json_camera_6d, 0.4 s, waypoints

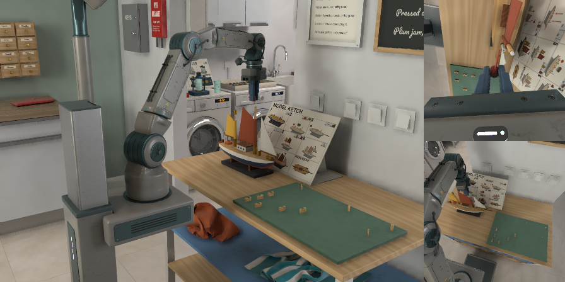R 173 -179 1788, 1 97 25, 68 -19 71, 15. Camera 671, 0 -96 -28
{"arm": {"position": [0.173, -0.179, 1.788], "rotation": [-0.731, -0.158, 0.664, 0.682, -0.190, 0.706], "gripper": 0.015}}

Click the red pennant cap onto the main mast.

{"arm": {"position": [0.177, -0.189, 1.826], "rotation": [-0.795, -0.144, 0.590, 0.607, -0.211, 0.766], "gripper": 0.000}}
